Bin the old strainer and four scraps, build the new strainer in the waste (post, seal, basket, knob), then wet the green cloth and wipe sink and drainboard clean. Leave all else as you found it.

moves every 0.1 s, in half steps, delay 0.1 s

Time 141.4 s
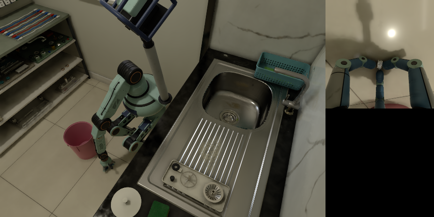C551 R381930445500600500403500475017t500482630i513508629m487508629e398783457

Rt500503501m502499500
Rt500503501i498499500m502499500
hold
Rt500503501i498499500m502499500
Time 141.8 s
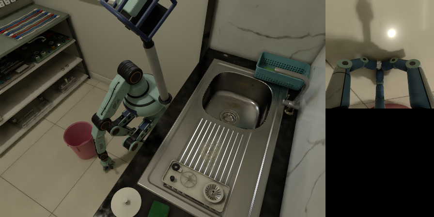C551 R381930445500600500403500475012t500484630i511506629m489507629e398783457

Rm502499500
Rt500501501i500500501m500500501
Rt500501501
Rt500502501m500499500
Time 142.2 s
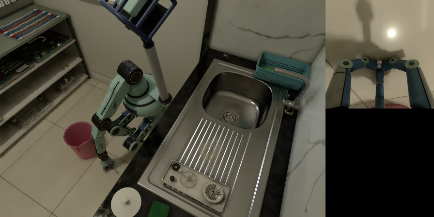C551 R381930445500600500403500475010t500485630i510506629m489506630e398783457

Ri499499500
hold
hold
hold
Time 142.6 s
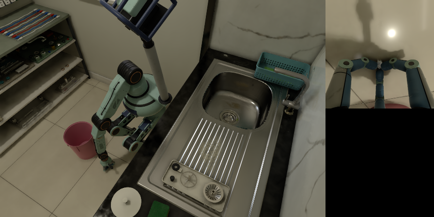C551 R381930445500600500403500475010t500486630i510506630m489506630e398783457

hold
hold
Rm501500500
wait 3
R497496499
